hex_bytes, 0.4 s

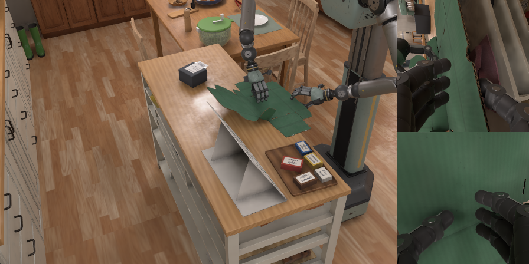R 227 1231 1769, 19 87 -46, 34 -50 -80, 25, tips 0 -20 144, 23 23 147, 0 23 147, -23 23 147. L 410 1245 1764, -87 34 35, 32 94 -13, 30, tips 0 25 145, 23 -23 146, 0 -23 146, -23 -23 146. Base. Camera 1259, -4 63 78, 100 7 0

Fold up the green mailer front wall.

7FF80380280080080099F8007E68018008008008008008008008008007855A27D16EF7FF803D60800800800800800800800800800800800800800800800
